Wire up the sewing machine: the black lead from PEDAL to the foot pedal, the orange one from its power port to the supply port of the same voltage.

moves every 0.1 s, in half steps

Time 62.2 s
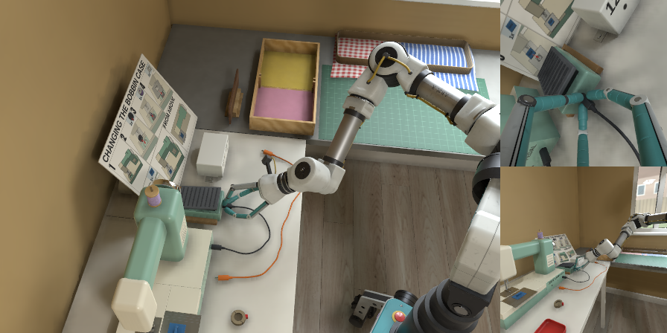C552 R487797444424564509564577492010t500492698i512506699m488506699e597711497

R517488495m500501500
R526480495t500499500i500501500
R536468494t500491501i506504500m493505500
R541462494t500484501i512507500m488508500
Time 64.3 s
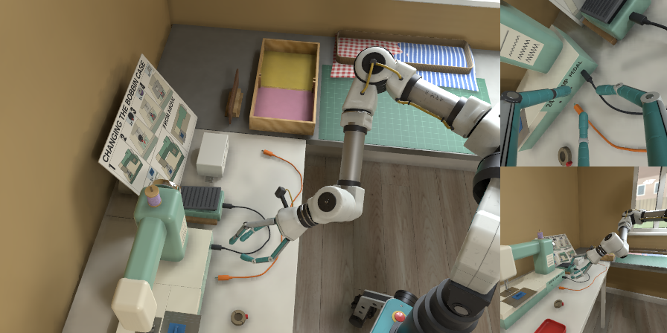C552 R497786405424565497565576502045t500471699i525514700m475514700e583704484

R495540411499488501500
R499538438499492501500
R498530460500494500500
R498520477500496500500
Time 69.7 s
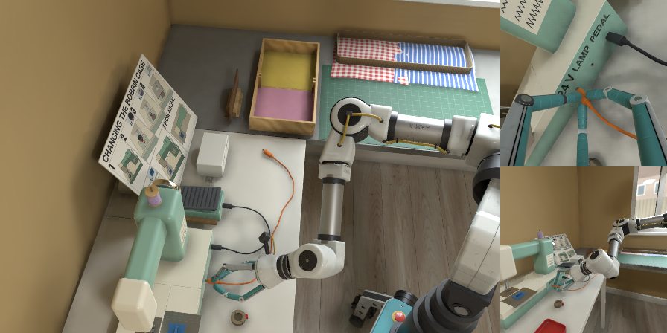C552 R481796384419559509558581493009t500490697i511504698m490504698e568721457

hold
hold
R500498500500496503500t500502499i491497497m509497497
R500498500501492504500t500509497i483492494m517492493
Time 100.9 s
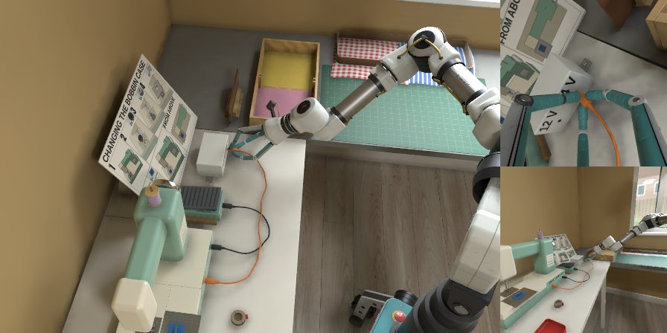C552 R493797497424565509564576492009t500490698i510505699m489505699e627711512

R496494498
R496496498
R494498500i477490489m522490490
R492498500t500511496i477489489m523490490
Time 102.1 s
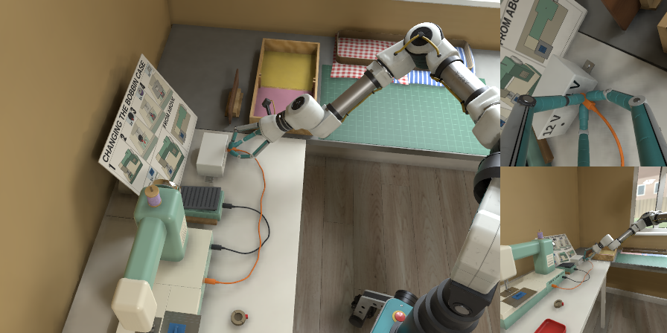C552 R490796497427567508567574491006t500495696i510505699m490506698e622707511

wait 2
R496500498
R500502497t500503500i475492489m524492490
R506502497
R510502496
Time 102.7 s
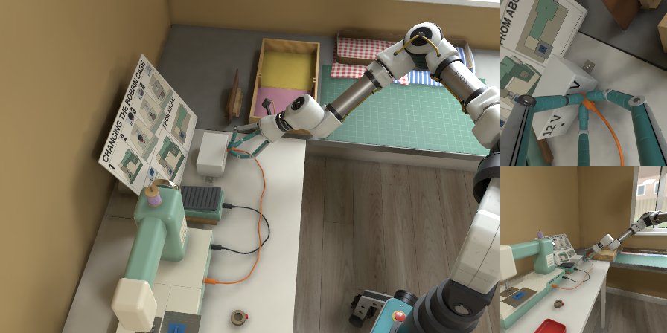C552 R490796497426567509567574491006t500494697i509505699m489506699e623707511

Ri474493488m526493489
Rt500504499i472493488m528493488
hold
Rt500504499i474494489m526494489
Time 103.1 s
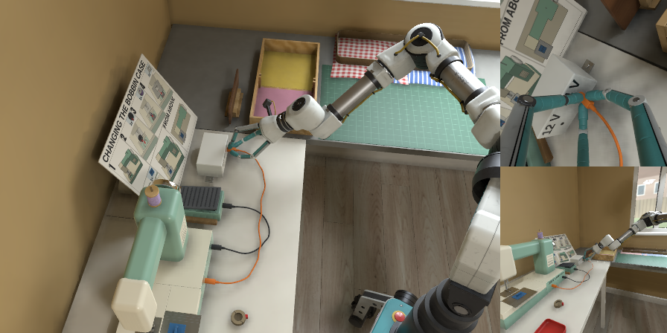C552 R491797497426567509566574492007t500493697i509504699m489505699e623707511

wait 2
Rt500502499i486497495m514497495
R503500497t500501500i499500500m501500500
Rt500499500i501501500m499501500
Rt500498500i501501500m499501500
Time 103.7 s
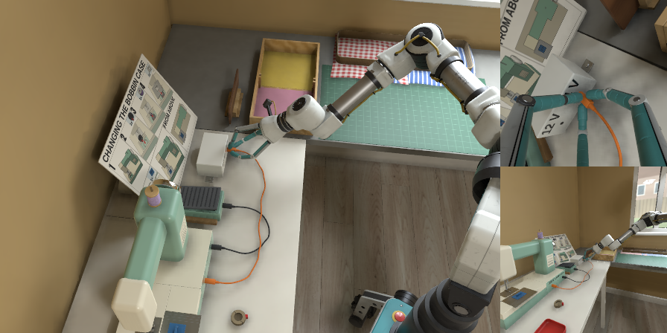C552 R491797497426567509567574491010t500491697i511505699m487505699e624707511

Rt500498500i501502500m499502500
Rt500498500i501502500m499502500
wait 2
R503496497t500493501i505503500m496503500
R506492497t500488501i507504500m495503500
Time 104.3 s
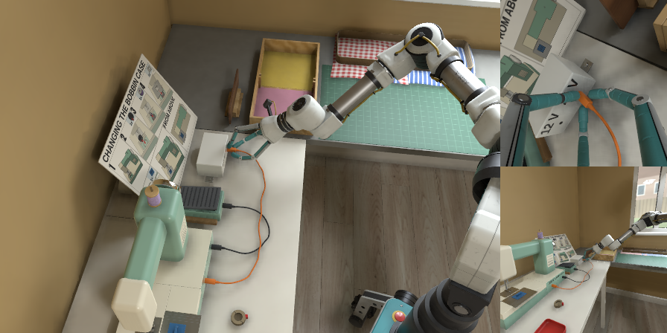C552 R491797497427567509567574491022t500484698i515508699m484509699e624707511

R511486495t500492501i505503500
R519478493t500490501i507504500m494504500
R530466491t500489501i506504500m493504500e535488511
R547452491t500494500e558488517
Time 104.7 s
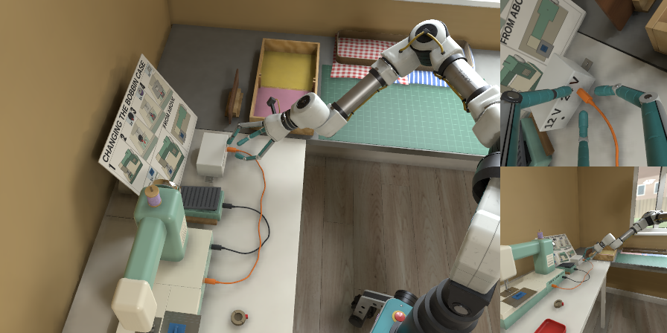C552 R495793496426567509567574492043t500471699i524513699m476513699e626706512

R560440490t500498500i503502500m497502500e570482519
R568436488t500494500i507504500m493504500e579484519
R568434485i506504500m495503500e579484516
R570436486t500491500i509505500m492505500
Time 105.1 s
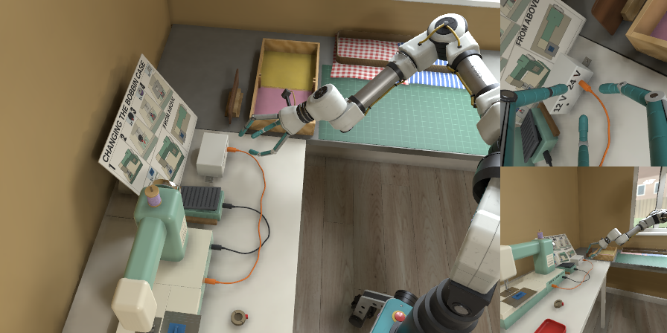C552 R506783495426567509567574491058t500464699i530517699m470517699e638703515

R557446490t500491500i508505500m492505500
R536466494
hold
R503496497
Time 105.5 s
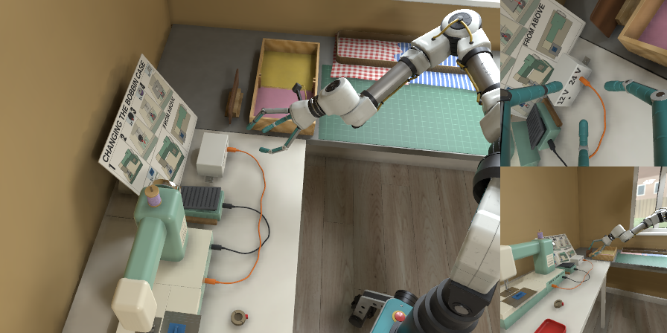C552 R512778494426567509567574491074t500456699i537522699m463522699e646700516

hold
hold
hold
R480520499500500503500t500502500i498499500m502499500
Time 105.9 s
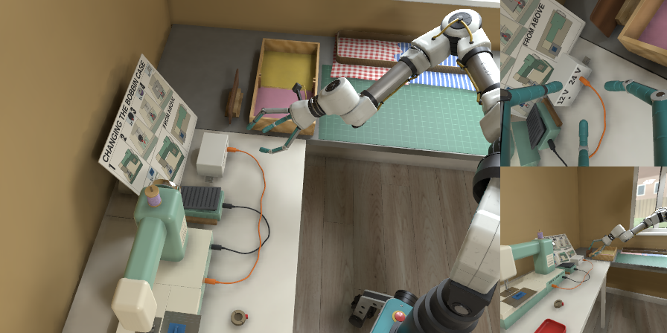C552 R512778494426567509567574491074t500457699i537522699m463522699e646700516

R460542505501500504500t500508500i493496500m507496500
R443562507500500506500t500512500i490494500m510494500
R439564508501500507500t500511500i490494500m510494500
R439560505t500511500i490494500m510494500
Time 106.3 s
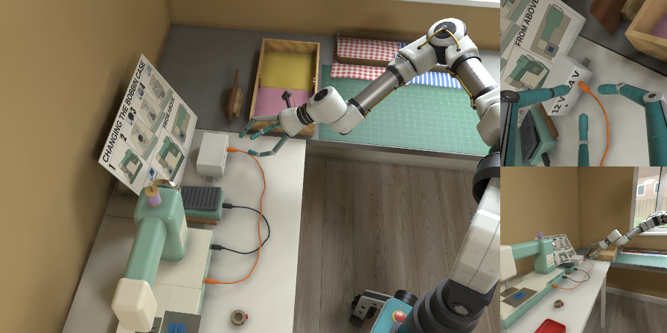C552 R503787496425565509565576492047t500470699i526515699m474515699e639707515

R443554504t500511500i490494500m510494500
R448544503t500501500i498499500m502499500
R456534500t500505499i493496498m507496498
R468524498t500504500i496498500m503498500
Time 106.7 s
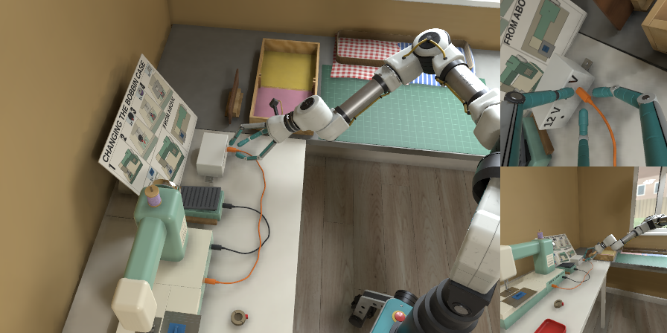C552 R494795497424564509564577492028t500479699i517510698m483510698e631714513

R477516497t500503501
R487510498t500503501i499499501m502499501
Rt500503499i496498499m504498499
Rt500508498i490494497m510494497
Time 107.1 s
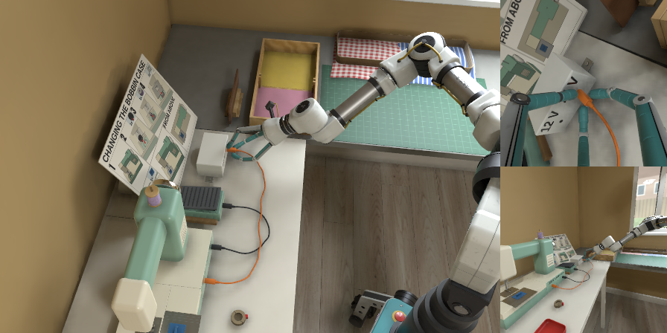C552 R492797497424564509564577492019t500483699i514508699m486508698e628716512

Rt500507498i490494497m509495497
Rt500507498i490494496m509495497
Rt500504499i491496497
R500496497
hold
Rm508497498
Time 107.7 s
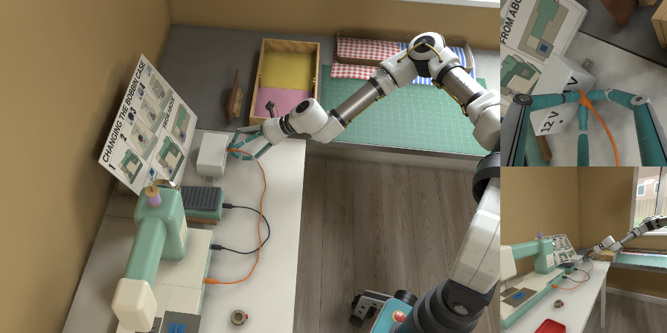C552 R492797497424564509564577492011t500488698i511506698m489505698e628716512

hold
Rt500501500i493497498m506498498
hold
R501498499500496500500t500505498i488495496m511496496
R501498501501494501500t500506497i487494495m512495495
R501496501501492501500
R499496501t500504499i487494495m513495495
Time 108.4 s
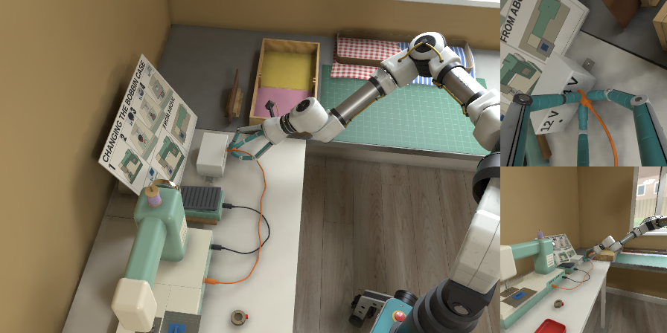C552 R492797497423564507563577494010t500490696i511506698m490505698e629716513

R497496500m513496495
R494496500
Rt500505499i484493494m515494494
R492498500t500506498i482491493m518493493
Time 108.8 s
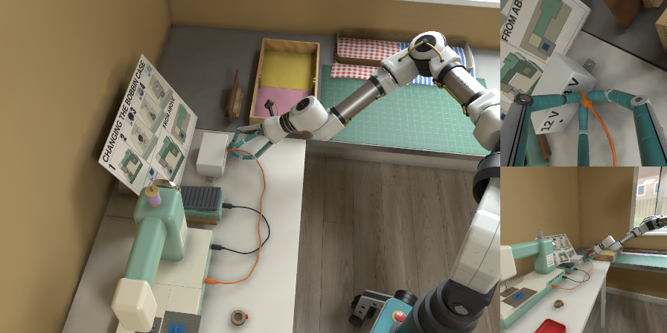C552 R491797497423564506563577495009t500491697i510506698m490505698e629715513

R489498500t500507497i480490491m520491491
R486498500
R486498500t500506498i480489491m520491491
Rt500504499m521492491
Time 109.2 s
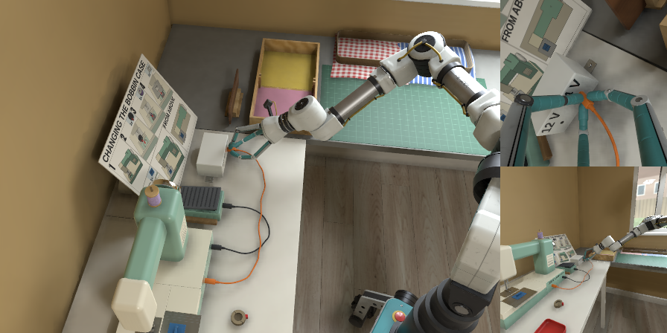C552 R490797497423564506564577495007t500494695i510506698m490505697e628715512

Rt500503500i479490491
Rm522492491
hold
R492500500
hold
R494500500t500502500i478491490m522493491
R499502499
R503502497
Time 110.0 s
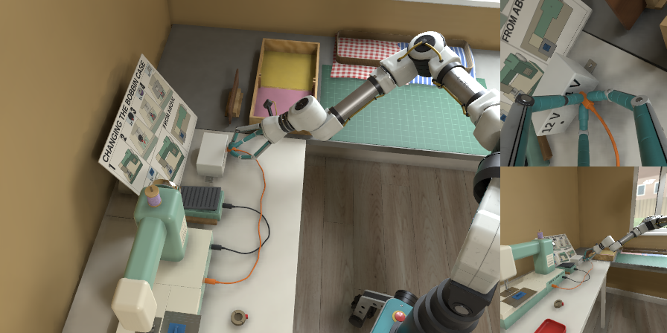C552 R491797497423564506563577495007t500493696i510506698m490506697e627715512

R507502496
Ri477492491m523494491
hold
hold
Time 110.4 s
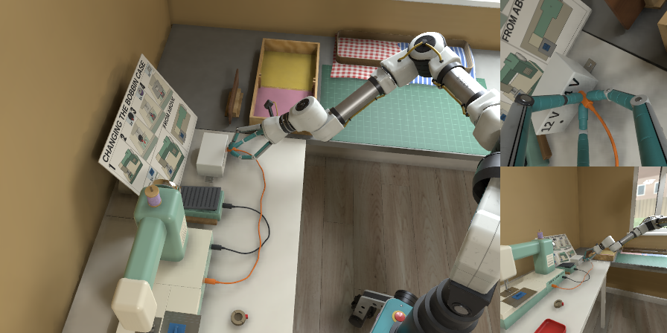C552 R491797497423563506563577495008t500492696i510505698m490505697e628716512

Rt500502499i482495493m517496493
Rt500501500i494498498m506499498
Rt500499500i500501500m500501500
R504496496t500499500i501501500m499501500
R510492496t500501500i500501500m500501500
R518484496t500499500m500501500
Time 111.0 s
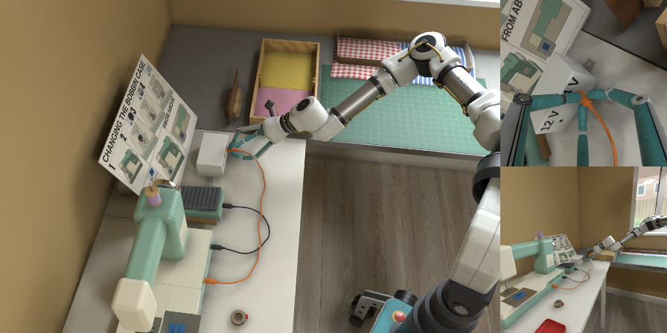C552 R492797497423564506563577495012t500490696i513506698m488505698e629716513

R527476497t500497500i503502500m497502500
R544462494t500487502i510507500m490507501
R558452492t500493502i505504500m496503501
R570442492t500491502i506504501m494504501
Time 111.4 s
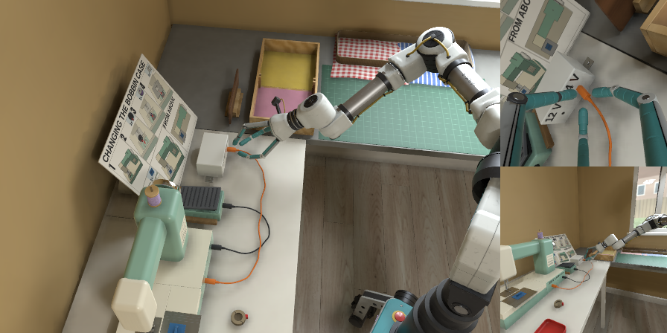C552 R496793496423564506563577495028t500481698i519511698m482510698e635712514

R572438492t500494501m496503501
R572438492t500489501i508504501m491505501
R565442491t500487500i511506500m489507500
R547460491t500484500i514508500m486508500
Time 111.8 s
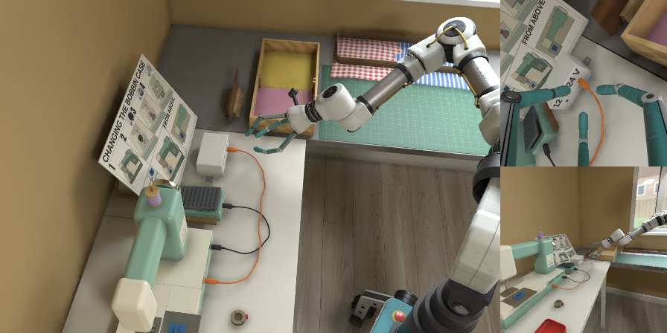C552 R510782495423563506563577495051t500468699i528516700m472516700e647706516

R524476494m490506500
hold
hold
hold
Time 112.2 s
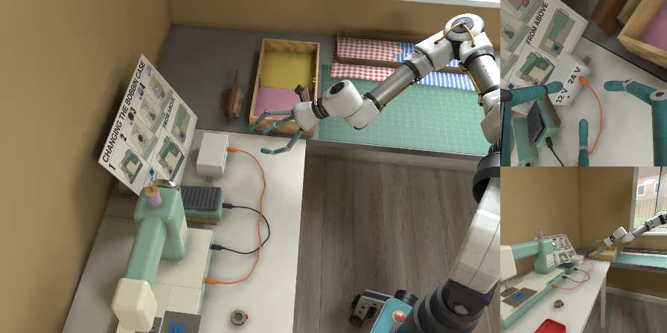C552 R513780495423564506563577495073t500457699i537521699m463521700e650704517

hold
R500498497
hold
hold
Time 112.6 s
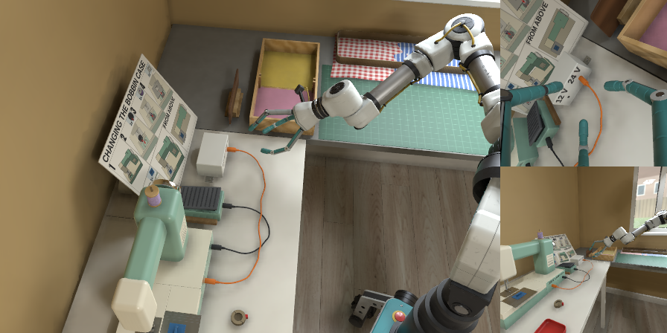C552 R513780495423564506563577495073t500457699i537521699m463521700e650704516

hold
hold
hold
hold
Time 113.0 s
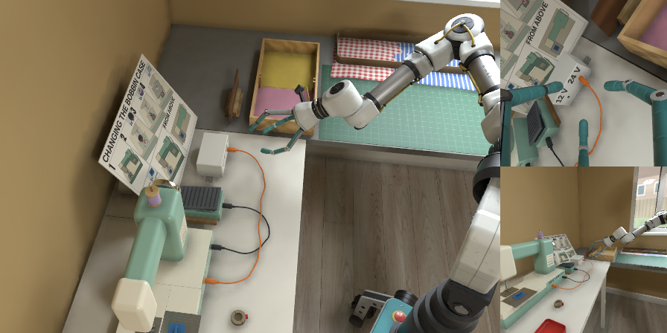C552 R513780495423564506563577495073t500457699i537521699m463521700e650704516

done
